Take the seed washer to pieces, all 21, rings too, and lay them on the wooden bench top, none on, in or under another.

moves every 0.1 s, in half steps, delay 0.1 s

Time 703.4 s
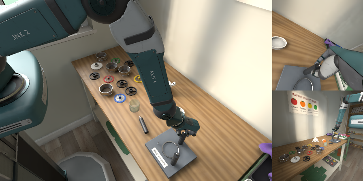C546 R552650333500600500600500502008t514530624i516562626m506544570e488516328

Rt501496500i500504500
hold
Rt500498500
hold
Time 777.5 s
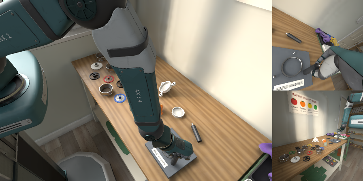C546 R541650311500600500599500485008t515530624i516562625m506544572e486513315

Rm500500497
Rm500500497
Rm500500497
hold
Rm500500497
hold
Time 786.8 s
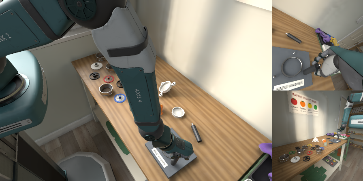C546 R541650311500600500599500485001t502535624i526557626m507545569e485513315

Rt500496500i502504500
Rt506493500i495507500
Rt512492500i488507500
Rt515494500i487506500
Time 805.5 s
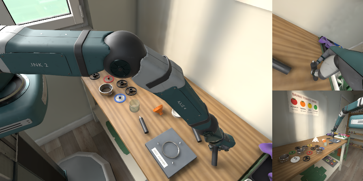C546 R586659322500600500600500495008t515530624i516562626m507545565e494544323

R500506509500498500500
R499506511
hold
R500502504
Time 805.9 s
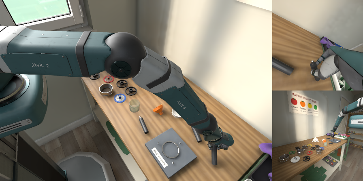C546 R586660324500600500600500497008t515530624i515562625m507545565e494546324

hold
Rt501506499i501494499
hold
R502504501m500500499
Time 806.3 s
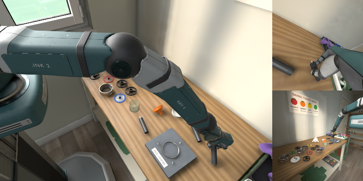C546 R586661325500600500600500497008t515530624i515562625m507545565e494546324

R502508501t501507498i501493498
R501512503
R501512503
R501512503500498500500
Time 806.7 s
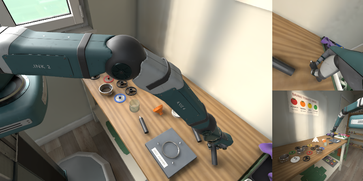C546 R586662325500600500600500497008t515530624i516562626m507545565e494548324

R501510503
R501510503
R501512503
R501512503
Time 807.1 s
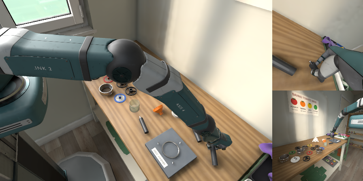C546 R586664325500600500600500498007t515531624i516561625m507545564e494550324

R501512503
R499512502
R499512502
R499512502
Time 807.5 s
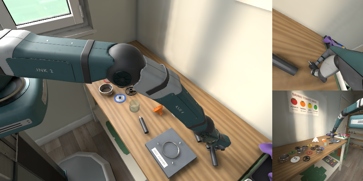C546 R586667326500600500600500498007t515531624i516561625m507545564e494553325

R499512502
R500512500
R500512500
R500512500t500504499i500496499m500500501
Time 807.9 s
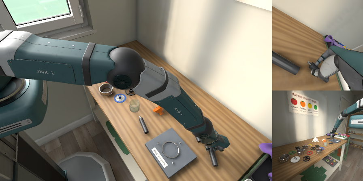C546 R586669326500600500600500498007t515531624i516561625m507545564e494555325

R500500500t500503499i500497499m500499502
Rt500504499i500496499
hold
Ri501496499
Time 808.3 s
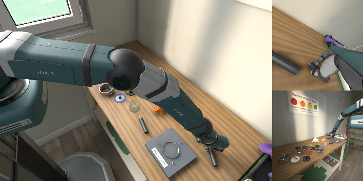C546 R586670326500600500600500498007t515530624i515562625m507544566e494556325

hold
hold
hold
R500502500m500500501
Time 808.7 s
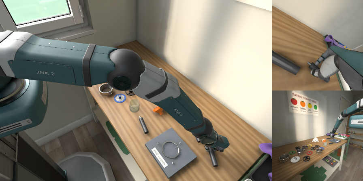C546 R586670326500600500600500498007t515530624i516562625m507544566e494556325

R500504500
R500506500
Rm499500501
R500500500i500496499
Rt501505499
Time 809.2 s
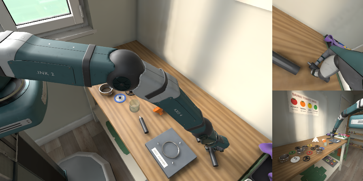C546 R586670326500600500600500498007t515530624i516561625m507544567e494556325

hold
hold
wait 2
Rt500502500i500498500
R499500502t500501500i500500501
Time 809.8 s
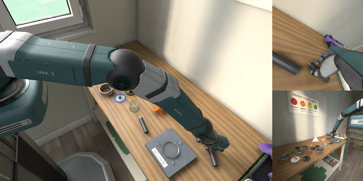C546 R586670326500600500600500498007t515530624i515562625m506544568e494556325

Rt500498500i500502500
Rt500495500i500504499
R500502500
Rt500498500i499504500
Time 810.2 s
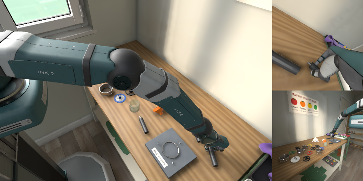C546 R586670326500600500600500498010t515528624i515564626m506544568e494556325

Ri500502500m500500502
Rm500500505
Rm500500505
Rm500500503
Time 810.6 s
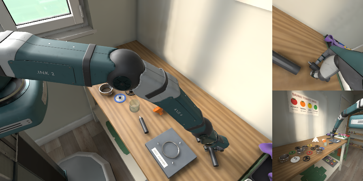C546 R586670326500600500600500498014t515526624i515567625m506543570e494556325

Rm500500502
hold
R500492500
R500480500
R500470500
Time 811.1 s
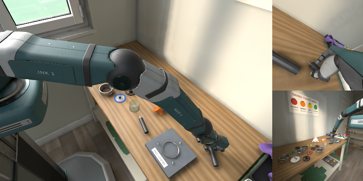C546 R586670326500600500600500498014t515526624i516568625m506543574e494556325

R498468499
R498468499
R500468500
R500474500
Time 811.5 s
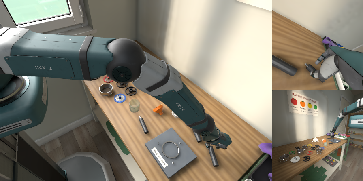C546 R586663326500600500600500498014t515526624i516568625m506543574e494549325

hold
R500498500
hold
hold
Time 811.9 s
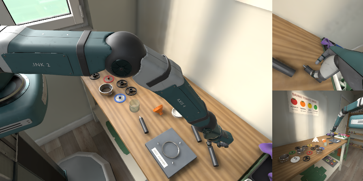C546 R586660326500600500600500498014t515526624i516568625m506543574e494546325

R494488503t500487500i499512500
R486474508500498500500t500475500i499524500
R477456513t500471500i500529500
R468446517500498500500
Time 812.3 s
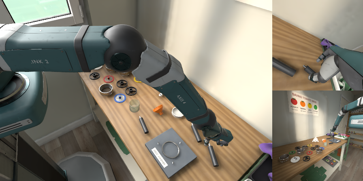C546 R584657327500600500600500498040t515509625i515585626m506543574e494542325

R461432522500496500500
R452424526499494502500
R443426533499494502500
R437436541501492503500
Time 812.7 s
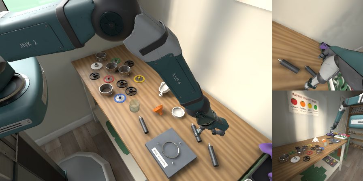C546 R576642332501600499600499501062t515495624i515599625m506543574e491525327

R430450549501492503500
R426460553499490502500
R421470562499488502500
R419478565501486503500
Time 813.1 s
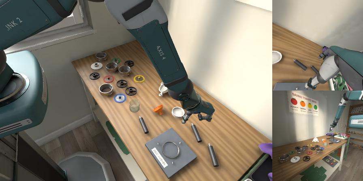C546 R561632342501600499600499508062t515495624i515599625m506543574e484508331

R420482568501486503500
R421484566500486500500
R422484564500484500500
R422484564499484502500
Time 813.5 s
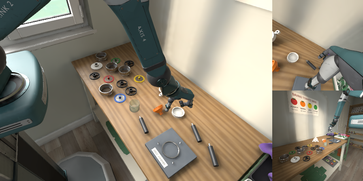C546 R545628355501600500598499518062t515495624i515599625m506543574e477499338

R422482564501484503500
R423482563502484501500
R422482564500482500500
R421482566499480502500
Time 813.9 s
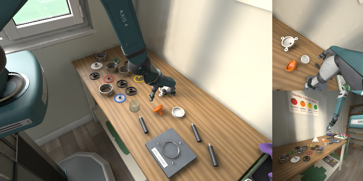C546 R529625367501600500595499530062t515495624i515599625m506543574e470492344

R421480566501480503500
R419480565501480503500
R420478564500478500500
R420478564500478500500
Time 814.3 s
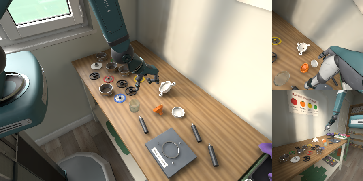C546 R512621380500600499590500543062t515495624i515599625m506543574e461486350

R419480565502478501500
R419484565501476503500
R419484565499474502500
R422486564499474502500
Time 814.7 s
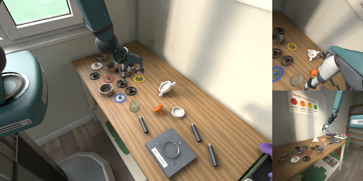C546 R497616392500600499581500558062t515495624i515599625m506543574e452481356

R432486559502478501500
R442488548502482501500
R455488537502486501500
R468492526502490501500
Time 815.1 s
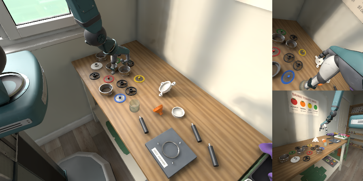C546 R484614403501600499572500570062t515495624i515599625m506543574e444478360

R482496516
hold
hold
hold
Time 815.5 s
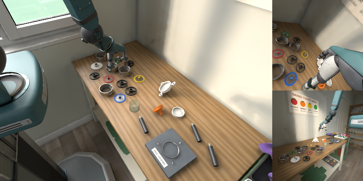C546 R481613405500600500570500572062t515495624i515599625m506543574e442478360

hold
hold
hold
hold
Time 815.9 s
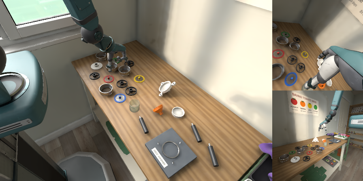C546 R481613406500600500570500572062t515495624i515599625m506543574e442478360

hold
hold
hold
hold
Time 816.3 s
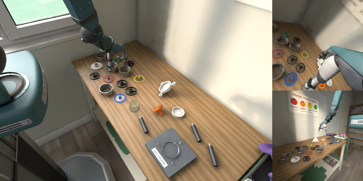C546 R481613406500600500570500572062t515495624i515599625m506543574e442478360

done
